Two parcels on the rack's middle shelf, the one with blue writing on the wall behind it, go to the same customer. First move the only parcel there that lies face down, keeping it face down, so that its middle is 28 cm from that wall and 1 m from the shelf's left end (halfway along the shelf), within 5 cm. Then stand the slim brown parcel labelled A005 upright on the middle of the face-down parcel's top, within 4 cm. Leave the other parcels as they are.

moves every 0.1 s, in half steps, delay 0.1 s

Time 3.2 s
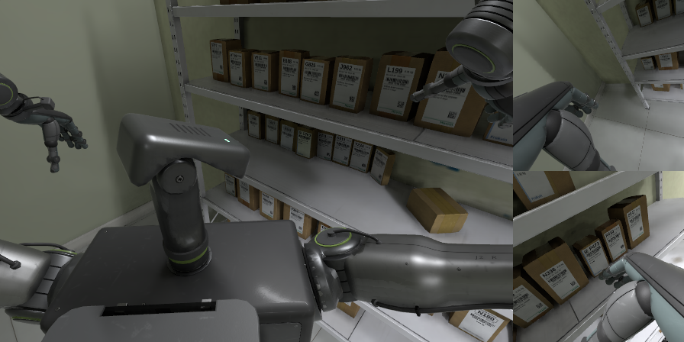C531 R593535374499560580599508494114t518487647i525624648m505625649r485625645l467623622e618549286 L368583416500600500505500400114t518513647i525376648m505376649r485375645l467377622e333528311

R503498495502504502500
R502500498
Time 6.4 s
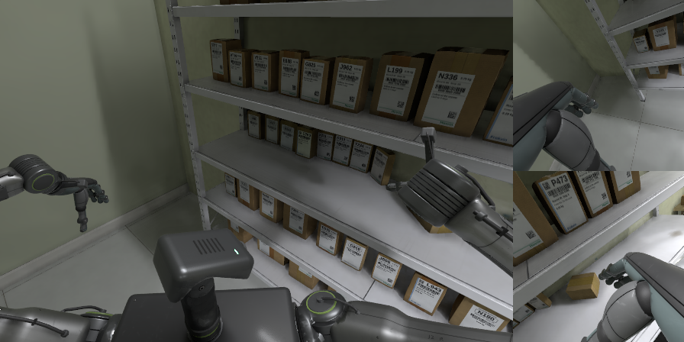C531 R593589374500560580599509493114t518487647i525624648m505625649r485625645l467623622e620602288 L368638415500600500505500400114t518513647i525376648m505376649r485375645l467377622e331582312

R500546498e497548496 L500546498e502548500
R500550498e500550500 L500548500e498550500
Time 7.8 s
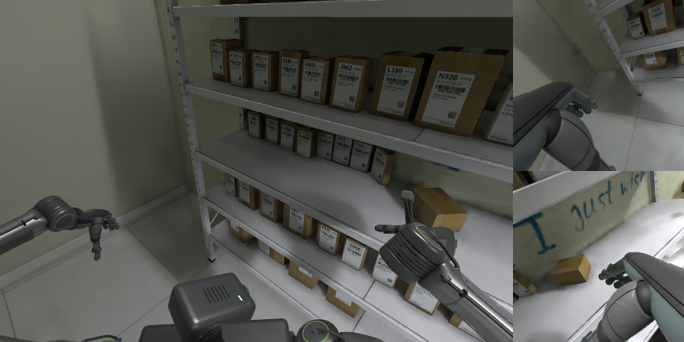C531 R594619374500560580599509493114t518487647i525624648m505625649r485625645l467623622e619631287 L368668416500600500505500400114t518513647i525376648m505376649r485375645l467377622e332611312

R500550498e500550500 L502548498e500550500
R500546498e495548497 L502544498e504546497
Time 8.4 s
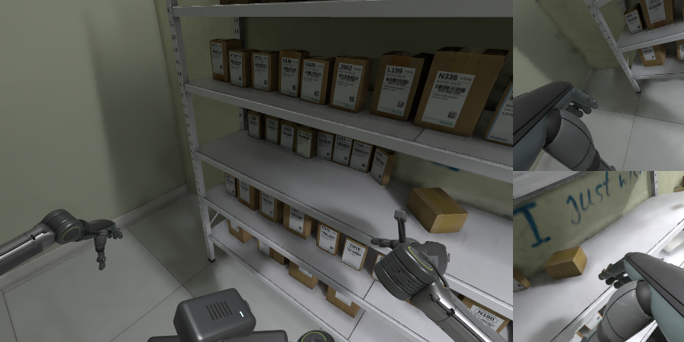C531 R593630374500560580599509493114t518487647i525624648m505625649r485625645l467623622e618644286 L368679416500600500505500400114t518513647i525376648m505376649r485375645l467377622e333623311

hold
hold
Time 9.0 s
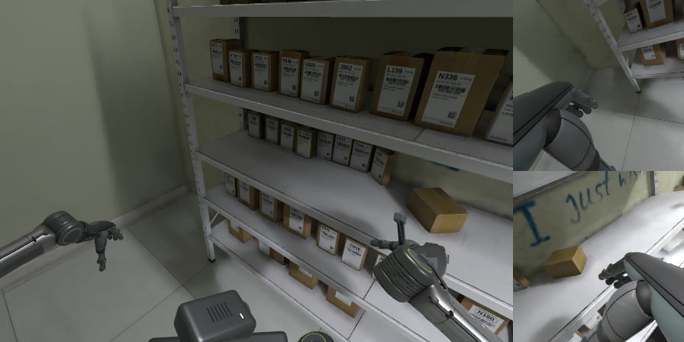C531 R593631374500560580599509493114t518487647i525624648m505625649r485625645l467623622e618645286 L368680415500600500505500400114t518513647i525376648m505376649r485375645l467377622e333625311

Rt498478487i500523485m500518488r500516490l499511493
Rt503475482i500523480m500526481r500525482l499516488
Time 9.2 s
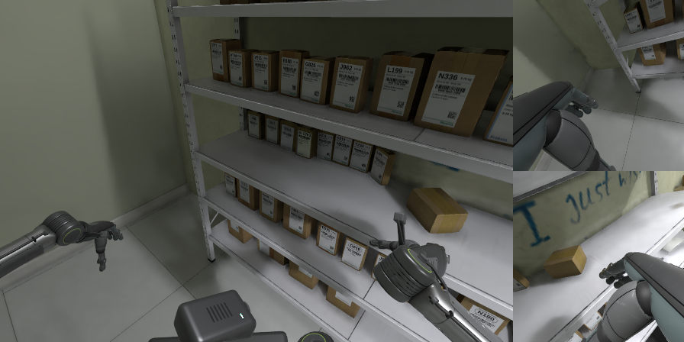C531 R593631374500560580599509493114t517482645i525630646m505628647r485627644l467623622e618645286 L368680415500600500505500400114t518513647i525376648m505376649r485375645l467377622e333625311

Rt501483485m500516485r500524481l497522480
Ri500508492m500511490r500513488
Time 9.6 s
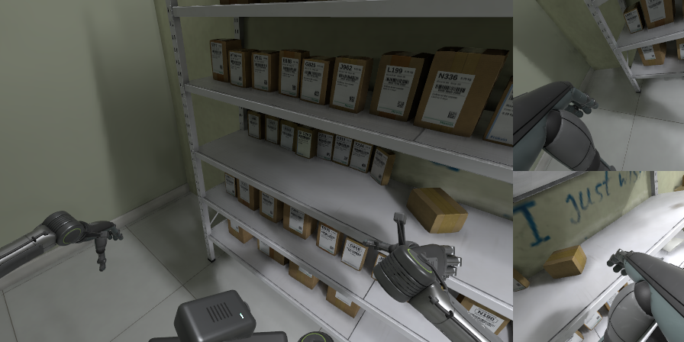C531 R593631374500560580599509493114t518457626i525653626m505652628r485654624l464645604e618645286 L368680415500600500505500400114t518513647i525376648m505376649r485375645l467377622e333625311

R502500502m500501499r500501499
R508498521500502498500
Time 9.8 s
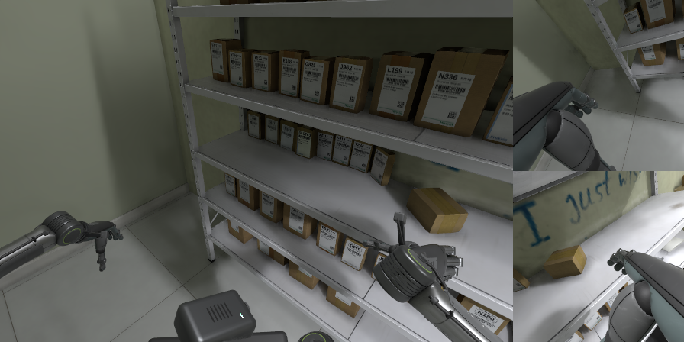C531 R593631374500560580599509493114t518456625i525654625m505654626r485655622l464648600e618645286 L368680415500600500505500400114t518513647i525376648m505376649r485375645l467377622e333625311

R514498544497502496500
R527496573495504495500
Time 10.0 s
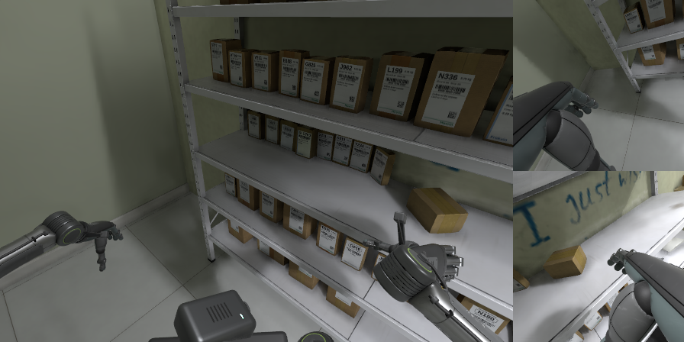C531 R594631375501560580599508493114t518456625i525654625m505655626r485655622l463649598e618644288 L368680415500600500505500400114t518513647i525376648m505376649r485375645l467377622e333625311

R540498589493506493500
R555500598493510493500
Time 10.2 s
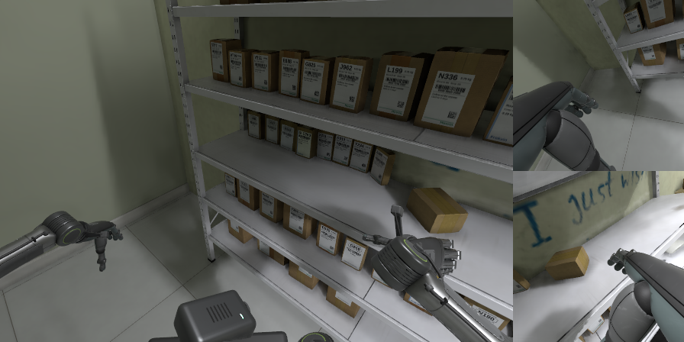C531 R597631382503561579599507491114t518456625i525654625m505655626r485655622l463649598e619641293 L368680415500600500505500400114t518513647i525376648m505376649r485375645l467377622e333625311

R566502598490514491500
R575504595490516491500
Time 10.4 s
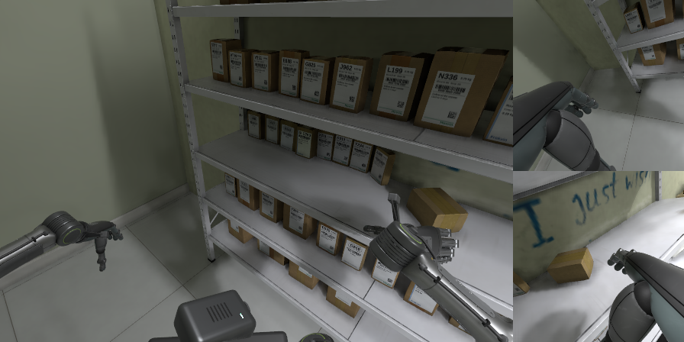C531 R600631389505563577599505490114t518456625i525654625m505655626r485655622l463649598e620640297 L368680415500600500505500400114t518513647i525376648m505376649r485375645l467377622e333625311

R580504590492516491500
R586506585493518493500
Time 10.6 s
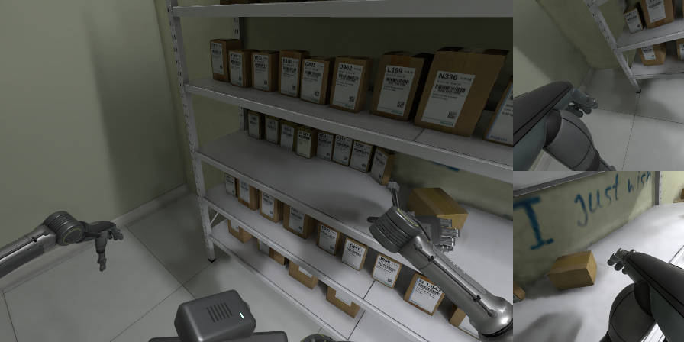C531 R607632397510566575599502485114t518456625i525654625m505655626r485655622l463649598e621637303 L368680416500600500505500400114t518513647i525376648m505376649r485375645l467377622e333625311

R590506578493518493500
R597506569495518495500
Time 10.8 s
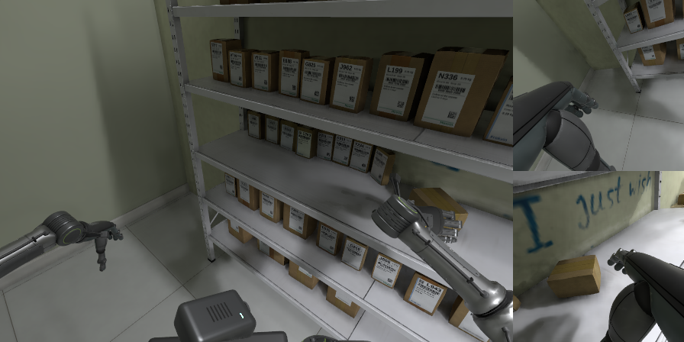C531 R615632405515568572598500481114t518456625i525654625m505655626r485655622l463649598e622636310 L368680416500600500505500400114t518513647i525376648m505376649r485375645l467377622e333625311

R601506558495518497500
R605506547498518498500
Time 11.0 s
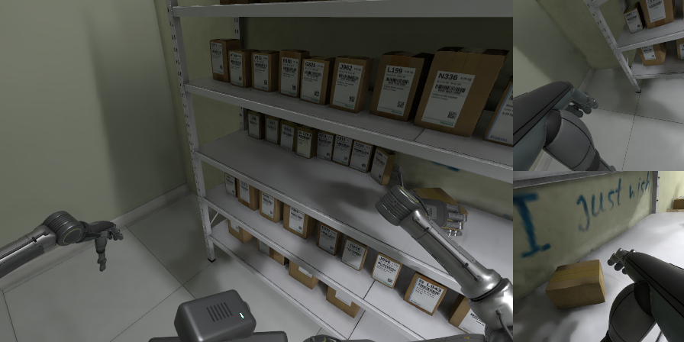C531 R625633413520570569597497475114t518456625i525654625m505655626r485655622l463649598e625637318 L368680415500600500505500400114t518513647i525376648m505376649r485375645l467377622e332625311

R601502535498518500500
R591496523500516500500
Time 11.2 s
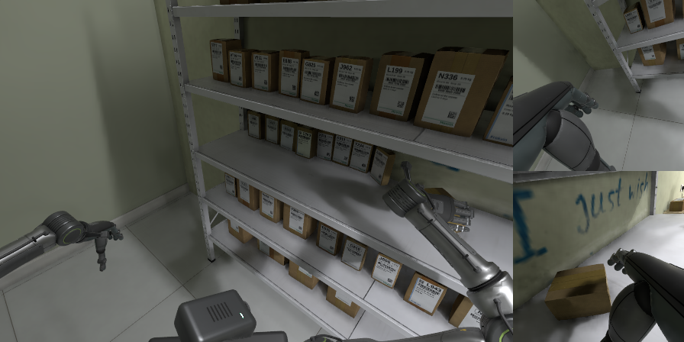C531 R635634417523571567595497470114t518456625i525654625m505655626r485655622l463649598e627639323 L368680416500600500505500400114t518513647i525376648m505376649r485375645l467377622e332625311

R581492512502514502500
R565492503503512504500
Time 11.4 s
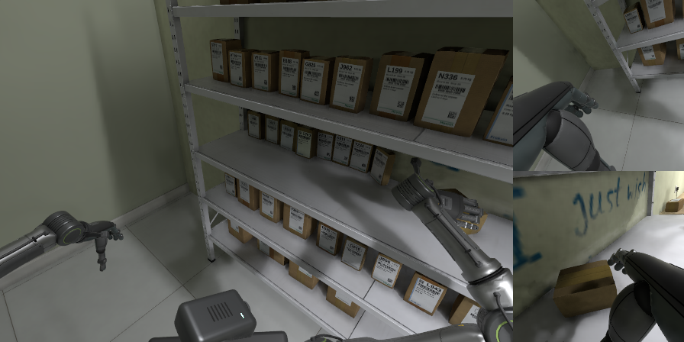C531 R641634419525571566594498467114t518456625i525654625m505655626r485655622l463649598e628640324 L368680416500600500505500400114t518513647i525376648m505376649r485375645l467377622e332625311

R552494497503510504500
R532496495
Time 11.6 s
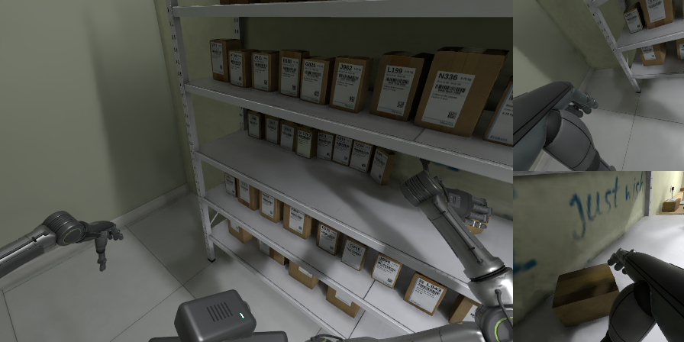C531 R649634420526571565593499463114t518456625i525654625m505655626r485655622l463649598e630642327 L368680416500600500505500400114t518513647i525376648m505376649r485375645l467377622e332625311

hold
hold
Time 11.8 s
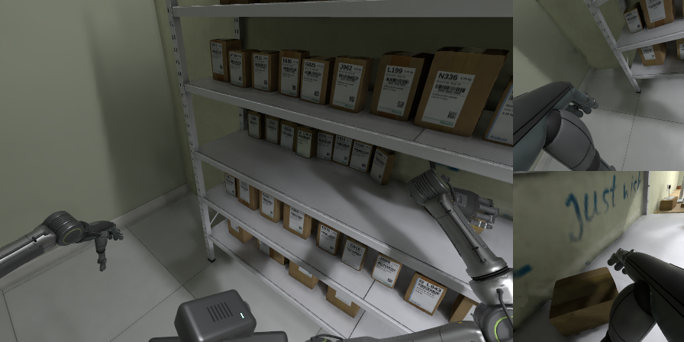C531 R652633419527571565592500461114t518456625i525654625m505655626r485655622l463649598e631644328 L368680415500600500505500400114t518513647i525376648m505376649r485375645l467377622e332625311

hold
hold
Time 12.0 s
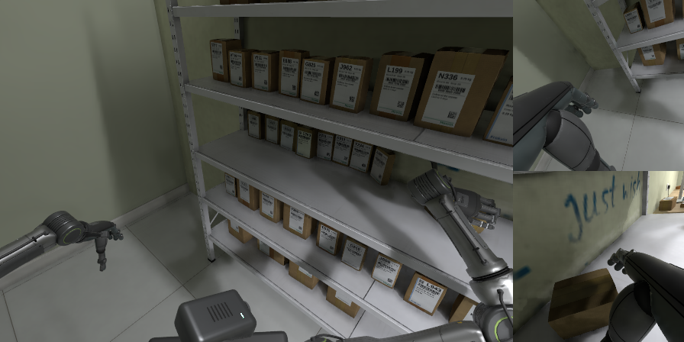C531 R652633419527571565592500461114t518456625i525654625m505655626r485655622l463649598e631644328 L368680415500600500505500400114t518513647i525376648m505376649r485375645l467377622e333625311

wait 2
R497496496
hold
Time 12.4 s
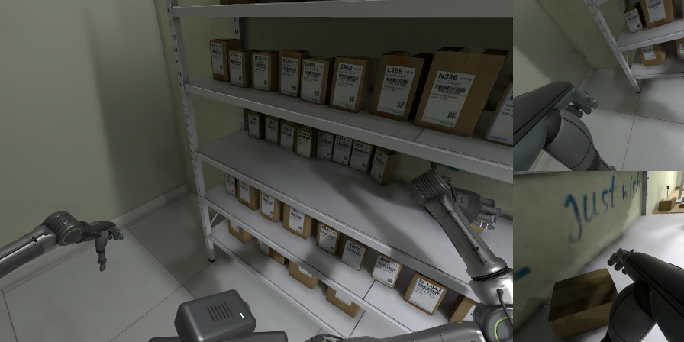C531 R652633419528571565592500461114t518456625i525654625m505655626r485655622l463649598e631644328 L368680415500600500505500400114t518513647i525376648m505376649r485375645l467377622e333625311

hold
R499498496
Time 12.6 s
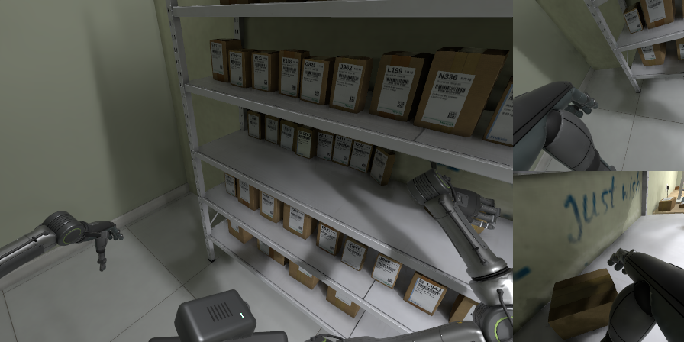C531 R652633419528571565592500461114t518456625i525654625m505655626r485655622l463649598e630644327 L368680415500600500505500400114t518513647i525376648m505376649r485375645l467377622e333625311

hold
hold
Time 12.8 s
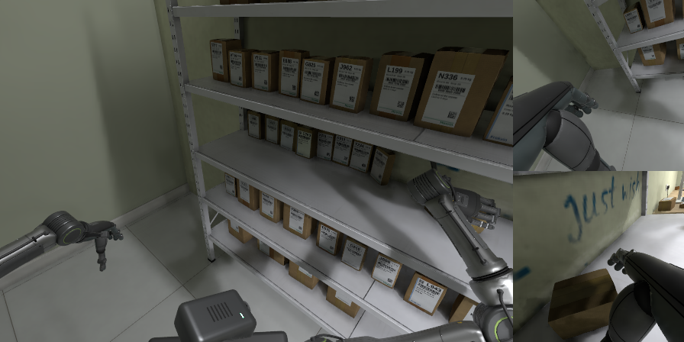C531 R652633419528571565592500461114t518456625i525654625m505655626r485655622l463649598e631644327 L368680415500600500505500400114t518513647i525376648m505376649r485375645l467377622e333625311

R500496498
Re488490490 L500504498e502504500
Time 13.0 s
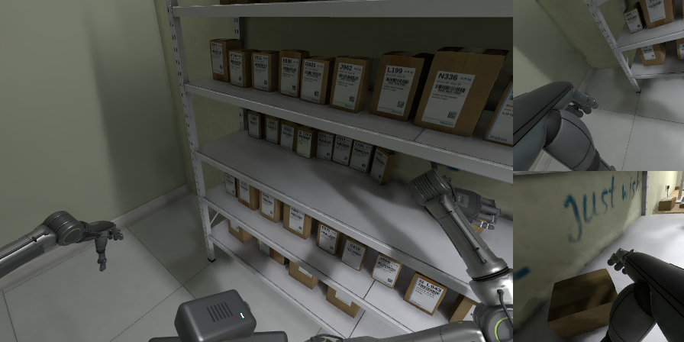C531 R652633419528571565592500461114t518456625i525654625m505655626r485655622l463649598e631644328 L368680415500600500505500400114t518513647i525376648m505376649r485375645l467377622e333625311

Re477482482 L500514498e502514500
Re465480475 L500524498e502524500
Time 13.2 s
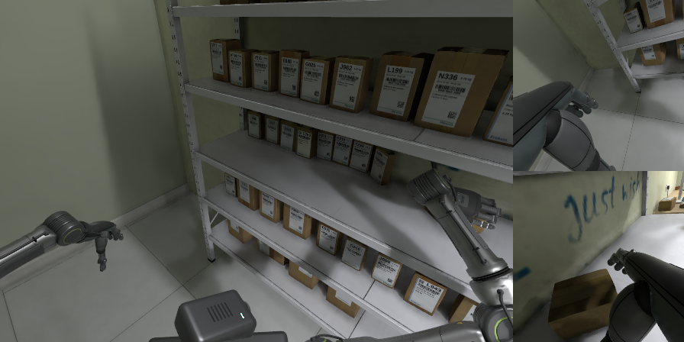C531 R652633419528571565592500461114t518456625i525654625m505655626r485655622l463649598e629643326 L368681415500600500505500400114t518513647i525376648m505376649r485375645l467377622e333626311

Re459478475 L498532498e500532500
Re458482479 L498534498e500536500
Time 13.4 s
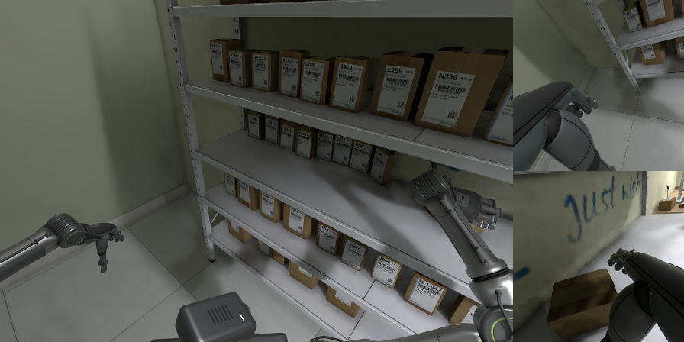C531 R652633419528571565592500461114t518456625i525654625m505655626r485655622l463649598e628642325 L368683415500600500505500400114t518513647i525376648m505376649r485375645l467377622e333627311

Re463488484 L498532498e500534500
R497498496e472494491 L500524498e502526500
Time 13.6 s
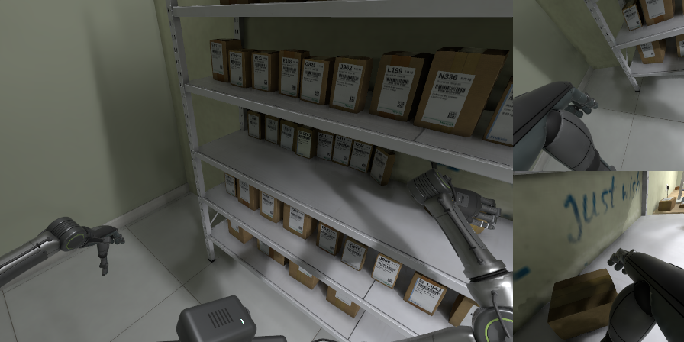C531 R652633419528571565592500461114t518456625i525654625m505655626r485655622l463649598e622640323 L368687415500600500505500400114t518513647i525376648m505376649r485375645l467377622e333632311

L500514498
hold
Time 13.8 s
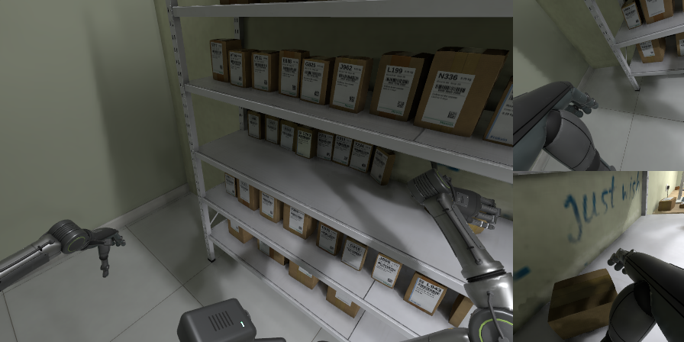C531 R651633419528571565592500461114t518456625i525654625m505655626r485655622l463649598e621639322 L368688415500600500505500400114t518513647i525376648m505376649r485375645l467377622e333633311

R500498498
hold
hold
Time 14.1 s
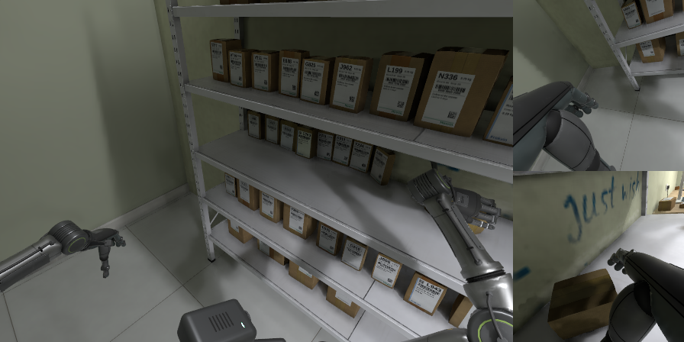C531 R652633419528571565592500461114t518456625i525654625m505655626r485655622l463649598e620639322 L368689415500600500505500400114t518513647i525376648m505376649r485375645l467377622e333634311

R516504501499502492500
R537510504496504487500
R565512503494502489500
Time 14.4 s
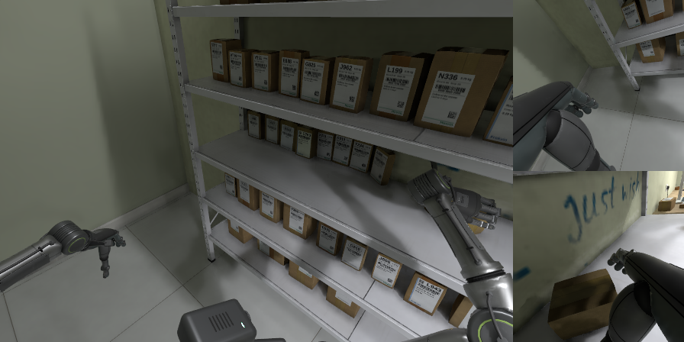C531 R652633419529571564592499461114t518456625i525654625m505655626r485655622l463649598e621640322 L368689415500600500505500400114t518513647i525376648m505376649r485375645l467377622e333634311

R581506498493498497500
R573496489495492509500
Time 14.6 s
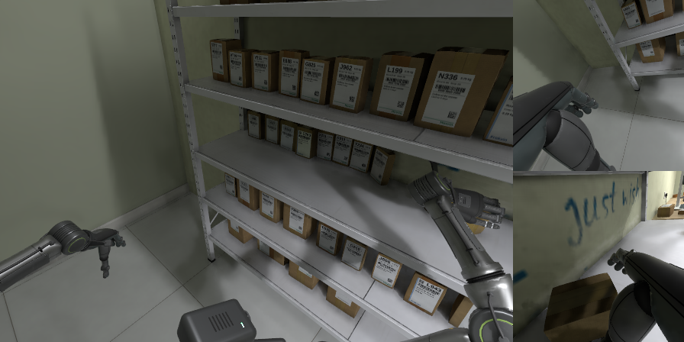C531 R657634420532571563591494460114t518456625i525654625m505655626r485655622l463649598e624643324 L368689415500600500505500400114t518513647i525376648m505376649r485375645l467377622e332634311

R554492485499488516500 L500498498
R526500496500492514500
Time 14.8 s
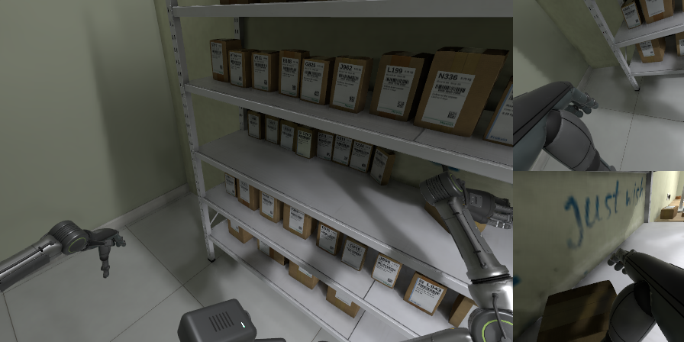C531 R666635419528573562593496463114t518456625i525654625m505655626r485655622l463649598e627648326 L368689416500600500505500400114t518513647i525376648m505376649r485375645l467377622e332634311

R508514513
R496524525
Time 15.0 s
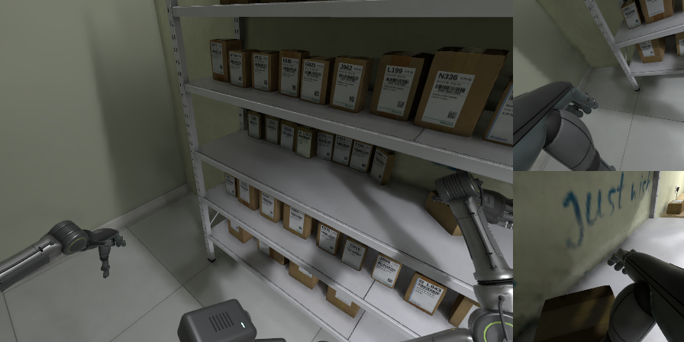C531 R668634418523574563594500465114t518456625i525654625m505655626r485655622l463649598e628648326 L368689415500600500505500400114t518513647i525376648m505376649r485375645l467377622e333634311

R494526525
R495524521
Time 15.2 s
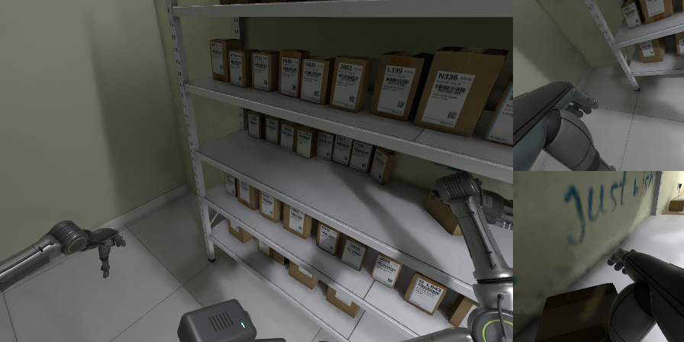C531 R667637421523575563594501465114t518456625i525654625m505655626r485655622l463649598e628649328 L368689416500600500505500400114t518513647i525376648m505376649r485375645l467377622e333634311

R497518519
R498512513
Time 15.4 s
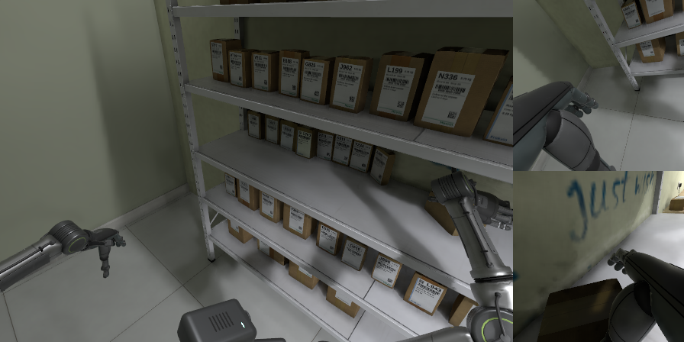C531 R667639423523574563594501465114t518456625i525654625m505655626r485655622l463649598e629649328 L368689416500600500505500400114t518513647i525376648m505376649r485375645l467377622e333634311

hold
hold
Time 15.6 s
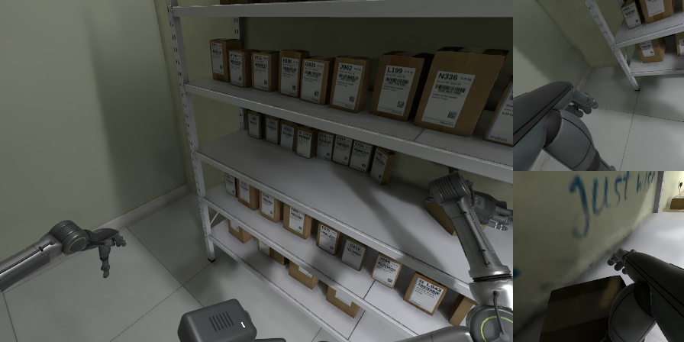C531 R667641424523574563594501465114t518456625i525654625m505655626r485655622l463649598e629649329 L368689416500600500505500400114t518513647i525376648m505376649r485375645l467377622e333634311

Rt500502501i500498502m500498502r500498502l501498503
Rt500506504i500495505m500495505r500495505l502495506
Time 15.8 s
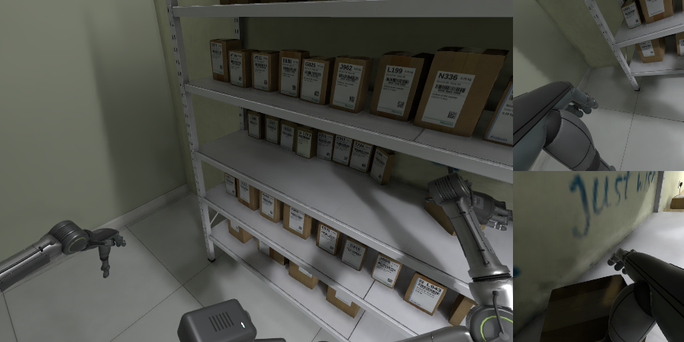C531 R667641424523574563594501465114t518457625i525654626m505654626r485655622l463649599e629650329 L368689415500600500505500400114t518513647i525376648m505376649r485375645l467377622e333634311

Ri500495505
Rt500505505i500495505m500495505r500495505l501496505
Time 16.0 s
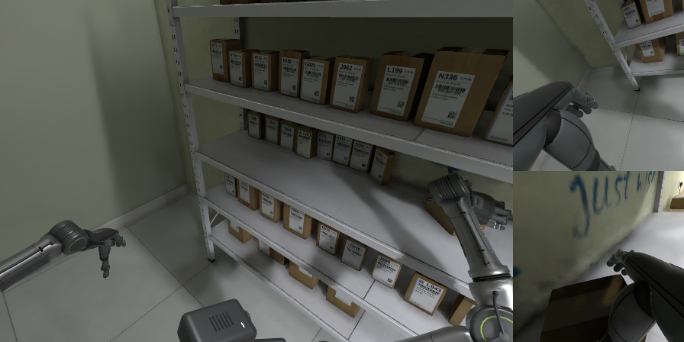C531 R667641424523574563594501465114t518460628i525651629m505651629r485652625l464646603e629650329 L368689415500600500505500400114t518513647i525376648m505376649r485375645l467377622e333634311

Rt500503506i500495505m500495505r500495505l501497503
Rt500503505i500494505m500495505r500495505l501497504
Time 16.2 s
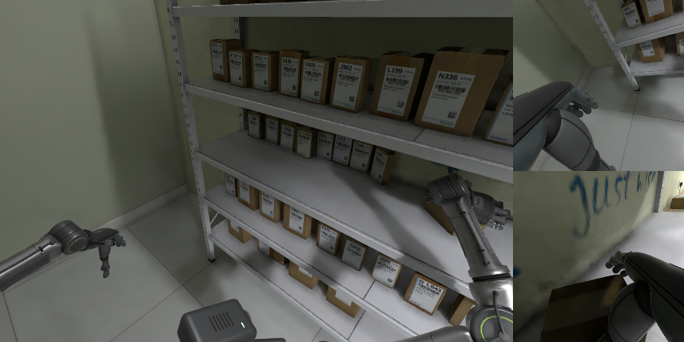C531 R667641424523574563594501465114t518463632i525647632m505648633r485648629l465643606e629650329 L368689415500600500505500400114t518513647i525376648m505376649r485375645l467377622e333634311

Rt500504504i500494505m500495505r500494505l501496504
Rt500504502i500494505m500494504r500494504l501496504
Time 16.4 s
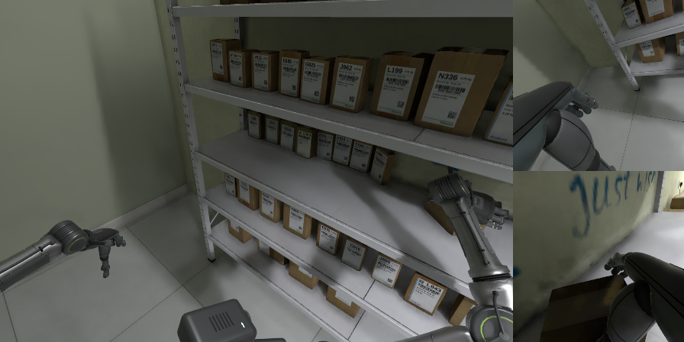C531 R667641424523574563594501465114t518465634i525644635m505645635r485646631l466642607e629650329 L368689415500600500505500400114t518513647i525376648m505376649r485375645l467377622e333634311

Ri500494504m500494504r500494504l501495505
Rt500502501i500494504m500494504r500495504l500494505
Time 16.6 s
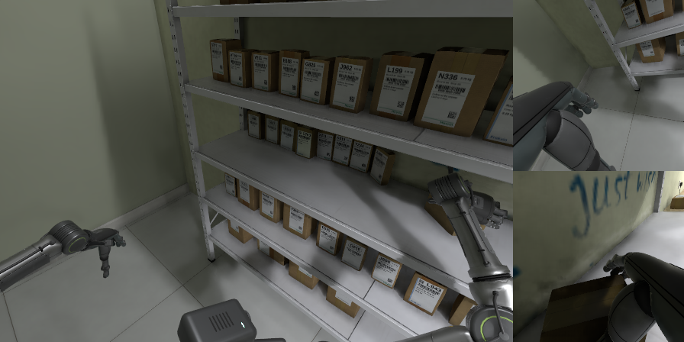C531 R667641424523574563594501465114t518468636i525641638m505642638r485642634l467638611e629650329 L368689415500600500505500400114t518513647i525376648m505376649r485375645l467377622e333634311

Rt500502501i500494504m500495504r500496503l500494505
Rt500502501m500495504r500495503l500495504
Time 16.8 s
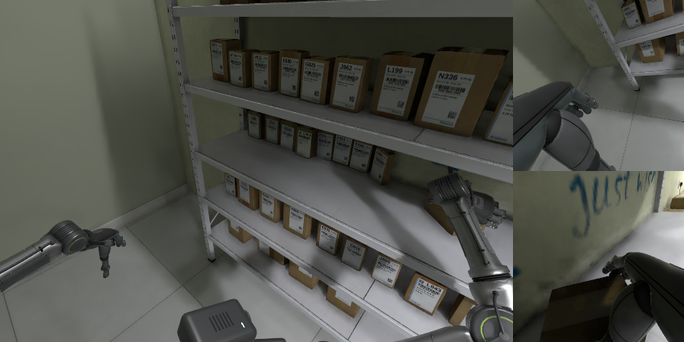C531 R667641424523574563594501465114t518470637i525636641m505637642r485638637l467633615e629650329 L368689415500600500505500400114t518513647i525376648m505376649r485375645l467377622e333634311

Rt500503501i500495503m500495503r500495503l500495503
Rt500504502i500495503m500495503r500501500l500495503
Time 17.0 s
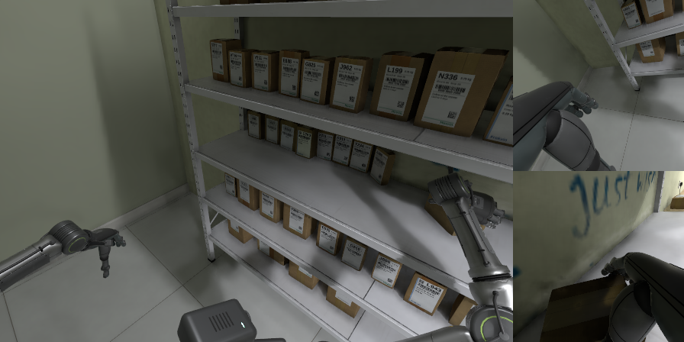C531 R667641424523574563594501465114t518471637i525634643m505635643r485636638l467631617e629650329 L368689415500600500505500400114t518513647i525376648m505376649r485375645l467377622e333634311

Rt500505503i500495503m500495503r500501499l500496503
Rt500505503i500495503m500495503r500501499l500495504
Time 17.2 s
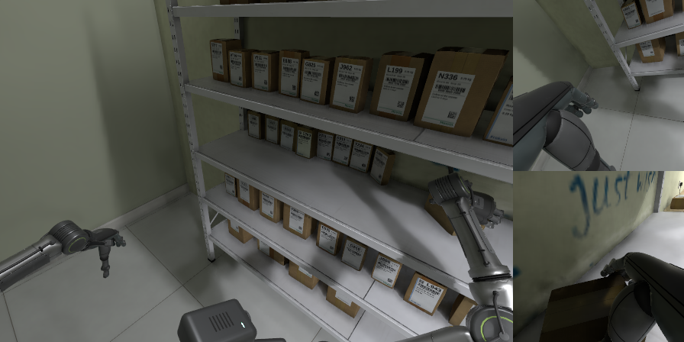C531 R667641424523574563594501465114t518475639i525630645m505631646r485637638l467627620e629650329 L368689416500600500505500400114t518513647i525376648m505376649r485375645l467377622e333634311

Rt500504503i500495503m500500499
Rt500505503i500495503m500501499l500495503
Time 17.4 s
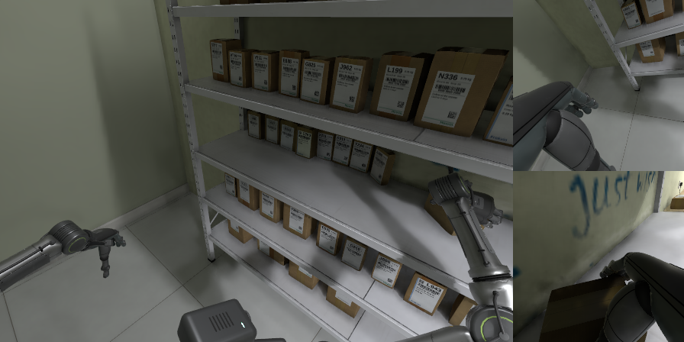C531 R667641424523574563594501465114t518477641i525628647m505630646r485637638l467623622e629650329 L368689415500600500505500400114t518513647i525376648m505376649r485375645l467377622e333634311

Rt500505503i500499501
Rt500506503l500498501
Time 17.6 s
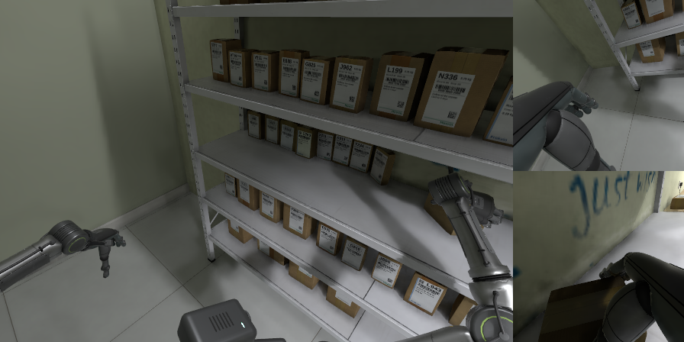C531 R667641424523574563594500465114t518480643i525626648m505631645r485637638l467622623e629650329 L368689415500600500505500400114t518513647i525376648m505376649r485375645l467377622e333634311

Rt500505503l500498501
Rt500505503l500499500
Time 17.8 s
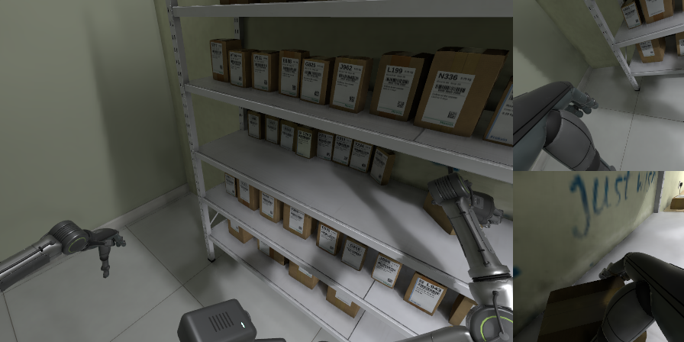C531 R667641425523574563594500465114t517483645i525626648m505631645r485637638l467620624e629650329 L368689416500600500505500400114t518513647i525376648m505376649r485375645l467377622e333634311

Rt501503500i500497501m500499500l500502499
Rt501509501i500493502m500497500r500499500
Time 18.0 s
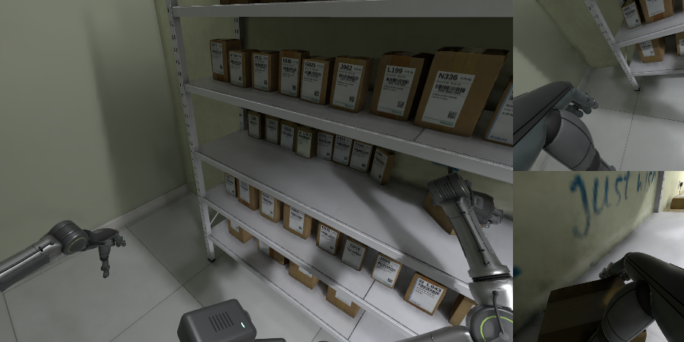C531 R667641425523574563594501465114t517484646i525626648m505631645r485637638l467620624e629650329 L368689415500600500505500400114t518513647i525376648m505376649r485375645l467377622e333634311

Rt500514502i500490503m500496501
Rt500515503
